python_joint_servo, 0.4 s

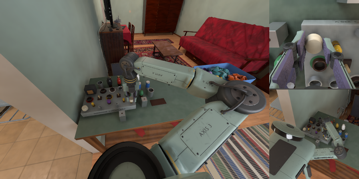R joints 75 105 -77 127 -70 91 53, 589 -58 91, 0 0 -100, 0 100 0, 30. Torso joints 618. Base. Camera 236 -15 530, 69 -13 -71, -18 -98 0
arm.servo_j([1.314, 1.829, -1.341, 2.209, -1.229, 1.594, 0.927])
arm.gripper.move(0.030)
torso.move(0.618)
base.move(0.000, 0.000, 0.000)

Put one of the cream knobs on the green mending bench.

arm.servo_j([1.313, 1.849, -1.305, 2.189, -1.192, 1.618, 0.918])
arm.gripper.move(0.024)
